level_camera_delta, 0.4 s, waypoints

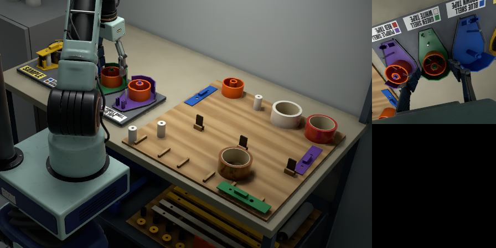R -192 868 1576, 6 99 8, -79 0 61, 84. Base. Camera 954, 4 57 82, 100 -7 0

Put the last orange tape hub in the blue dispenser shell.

R578452499502500498505 B500500500
